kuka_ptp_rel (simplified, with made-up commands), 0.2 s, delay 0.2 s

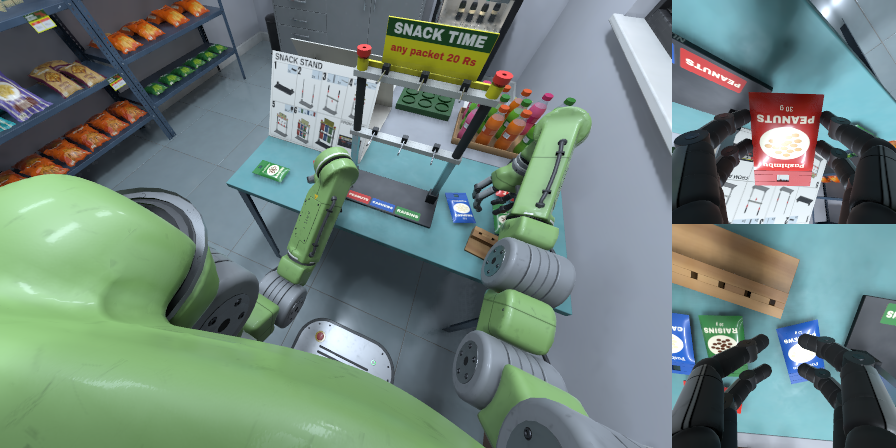R joints 3 30 56 26 59 -146 -45, 632 -229 101, 0 1 -100, -18 98 1, 30, tips 19 -23 147, 18 23 146, -18 23 146, -18 -22 147. L joints -7 -21 57 96 24 -128 -12, 523 237 95, 49 31 -82, -57 82 -4, 70, tips 18 44 147, 18 -42 147, -18 -42 147, -18 44 147. Torso joints 561. Base. Camera 96 27 642, 47 21 -86, 40 -92 0

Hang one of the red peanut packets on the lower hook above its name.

R: GRIP(30.0)
L: PTP_REL {A1 -1.64, A2 -2.50, A3 -4.06, A4 5.65, A5 -5.20, A6 9.87, A7 -6.99}
L: GRIP(55.0)
